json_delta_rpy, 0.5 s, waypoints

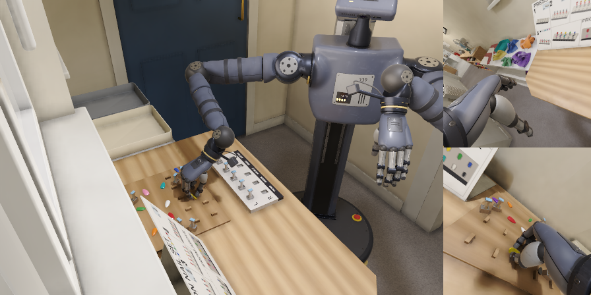R 456 -498 26, 7 -8 -99, 62 -78 10, 1, tips 15 35 125, 16 59 125, 6 43 74, -10 40 66, -22 39 59. L 527 24 276, 0 0 -100, -100 0 0, 96, tips 15 12 123, 21 -106 124, 4 -106 125, -13 -107 122, -28 -104 102. Base. Camera 1306 -228 873, -79 -16 -59, -18 98 -2

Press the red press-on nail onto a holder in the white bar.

{"right": {"position": {"x": -11.6, "y": 13.8, "z": 3.6}, "rotation": {"roll": -6.1, "pitch": -5.0, "yaw": 0.2}, "grip": 0.02, "thumb": {"thumb_x": 0.2, "thumb_y": 0.0, "thumb_z": 0.0}, "index": {"index_x": -0.1, "index_y": 0.1, "index_z": 0.0}, "middle": {"middle_x": 0.0, "middle_y": -0.1, "middle_z": -0.1}, "ring": {"ring_x": 0.0, "ring_y": 0.1, "ring_z": 0.1}, "little": {"little_x": 0.2, "little_y": -0.1, "little_z": 0.0}}, "left": {"position": {"x": 0.0, "y": -0.1, "z": -0.1}}}
